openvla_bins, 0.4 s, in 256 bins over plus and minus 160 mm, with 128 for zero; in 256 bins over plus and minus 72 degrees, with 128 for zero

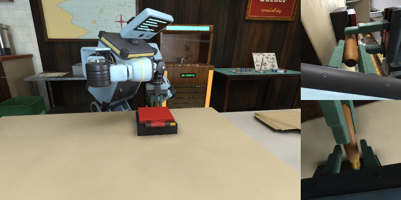R 33 29 928, 0 95 32, 99 -3 11, 38. L 30 20 962, 10 31 -95, -34 -88 -33, 26. Base. Camera 373, 0 -95 -32

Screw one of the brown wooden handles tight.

128 128 128 128 128 128 87 128 127 128 128 128 128 50 128 128 128
